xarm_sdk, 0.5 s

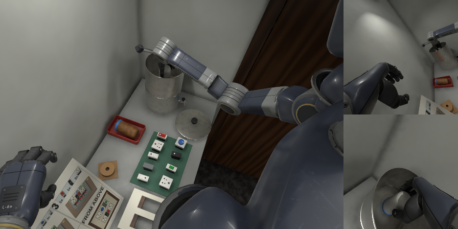R 651 -213 944, 0 0 -100, 64 -77 0, 43, tips 15 17 124, 21 74 125, 4 76 126, -13 69 122, -28 71 109. L 355 342 1184, 44 -25 -86, -74 43 -51, 43, tips 15 -18 124, 21 -76 125, 4 -76 125, -13 -77 122, -27 -79 110. Base. Camera 100 284 1638, 40 -43 -81, -64 -76 9
right.set_servo_cartesian([651.1, -213.4, 944.1, 180.0, 0.0, 39.9])
right.set_gripper_position(382)
right.move_thumb(15.1, 17.0, 124.3)
right.move_index(20.6, 73.8, 125.2)
right.move_middle(3.5, 76.5, 125.5)
right.move_ring(-12.7, 69.1, 121.8)
right.move_little(-28.0, 70.7, 109.4)
left.set_servo_cartesian([354.8, 342.1, 1183.7, -149.5, 0.1, -120.1])
left.set_gripper_position(382)
left.move_thumb(14.9, -17.7, 124.4)
left.move_index(20.7, -75.6, 125.3)
left.move_middle(4.3, -76.1, 125.4)
left.move_ring(-12.5, -77.1, 121.5)
left.move_little(-27.2, -79.3, 109.5)
base.move(0.0, 0.0, 0.0)

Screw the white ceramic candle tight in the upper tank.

right.set_servo_cartesian([652.2, -215.1, 941.9, 179.9, 0.2, 18.6])
right.set_gripper_position(252)
right.move_thumb(18.6, 56.5, 111.4)
right.move_index(19.8, 51.7, 119.2)
right.move_middle(4.4, 62.0, 121.4)
right.move_ring(-11.9, 64.1, 120.7)
right.move_little(-27.9, 70.5, 109.3)
left.move_thumb(15.0, -17.8, 124.4)
left.move_index(20.7, -75.7, 125.3)
left.move_middle(4.3, -76.3, 125.5)
left.move_ring(-12.5, -76.9, 121.5)
left.move_little(-27.2, -79.1, 109.6)
base.move(0.1, 0.0, 0.0)
